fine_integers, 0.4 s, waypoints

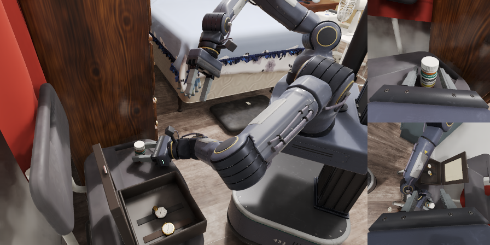R 384 270 776, -1 69 -73, 47 65 60, 56. L 562 347 534, 94 23 -26, 24 -97 0, 54. Camera 168 888 1154, 31 -74 -60, -92 -39 2
38407,26983,77597,-6555,-26797,-10579,5629,56224,34650,53395,-23684,-2924,-18123,5400

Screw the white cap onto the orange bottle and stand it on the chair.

38407,26986,77593,-6555,-26796,-10579,5629,55574,34453,53825,-23640,-2932,-18188,7602
